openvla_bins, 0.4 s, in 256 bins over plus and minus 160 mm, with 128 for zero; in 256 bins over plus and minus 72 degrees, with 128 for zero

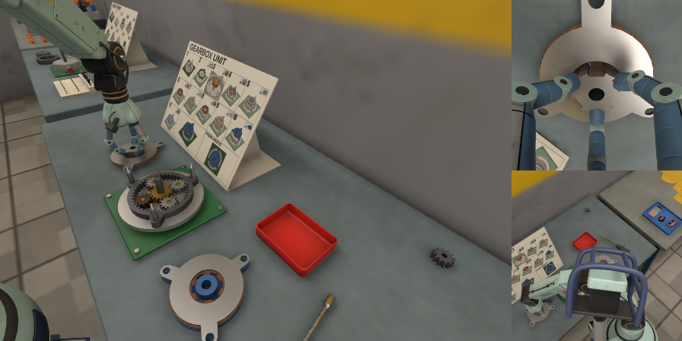R -363 -68 765, -3 78 62, -93 -25 27, 36, tips 0 -27 146, 22 13 146, -22 13 147. Base. Camera 465, 3 -78 -62

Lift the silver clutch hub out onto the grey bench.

128 129 130 128 128 128 38 128 125 131 131 130 132 124 130 132 128 128 128
